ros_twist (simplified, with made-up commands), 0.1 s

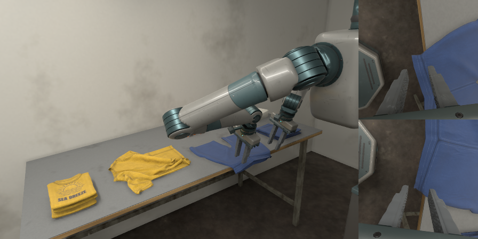R 403 -28 65, 30 7 -95, 95 2 30, 40. L 396 197 65, 30 -5 -95, 95 3 30, 40. Base. Camera -430 899 665, 85 -40 -34, -45 -89 -8

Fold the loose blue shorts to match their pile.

right_twist: {linear: {x: 0.000, y: 0.000, z: 0.000}, angular: {x: 0.00, y: 0.00, z: 0.00}}
right_gripper: {position: 0.040}
left_twist: {linear: {x: 0.000, y: 0.000, z: 0.000}, angular: {x: 0.00, y: 0.00, z: 0.00}}
left_gripper: {position: 0.040}
cmd_vel: {linear: {x: 0.000, y: 0.000}, angular: {z: 0.00}}
